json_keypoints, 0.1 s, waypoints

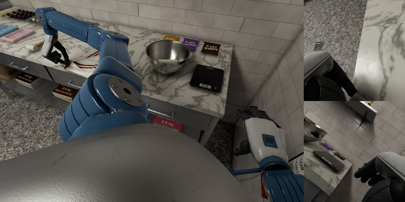R 524 245 58, 33 46 -82, 47 67 57, 136, tips 21 -15 175, 30 149 177, 6 149 178, -18 150 173, -40 147 146. L -97 1082 29, 38 -2 -92, 92 -5 38, 0, tips 21 -57 176, 23 -77 177, 10 -64 89, -14 -61 79, -31 -59 72. Camera 84 79 593, 26 62 -74, 92 -38 0
{"right": {"points": [484.4, 189.4, 157.3, 487.3, 191.9, 14.1, 561.3, 297.2, 102.8], "thumb": [21.3, -15.5, 175.3], "index": [29.9, 148.5, 177.0], "middle": [5.7, 149.1, 177.9], "ring": [-17.8, 149.8, 172.7], "little": [-39.8, 147.1, 145.8]}, "left": {"points": [-143.0, 1084.0, 139.8, -88.0, 1081.2, 32.6, -106.5, 1082.2, 25.0], "thumb": [20.9, -57.1, 175.6], "index": [23.3, -76.6, 177.3], "middle": [9.6, -63.8, 89.1], "ring": [-14.0, -61.4, 79.3], "little": [-31.3, -59.2, 72.3]}}

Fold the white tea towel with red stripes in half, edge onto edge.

{"right": {"points": [484.4, 189.7, 157.7, 486.1, 192.2, 14.6, 562.0, 296.7, 102.6], "thumb": [21.2, -15.4, 175.3], "index": [29.9, 148.4, 177.0], "middle": [5.6, 149.0, 177.9], "ring": [-17.8, 149.7, 172.7], "little": [-39.8, 147.0, 145.9]}, "left": {"points": [-138.0, 1087.9, 140.4, -60.0, 1074.0, 43.2, -126.3, 1085.9, 15.5], "thumb": [22.1, -9.6, 177.5], "index": [21.4, -121.1, 179.3], "middle": [8.6, -59.7, 100.9], "ring": [-14.2, -56.0, 89.9], "little": [-29.2, -54.9, 80.8]}}
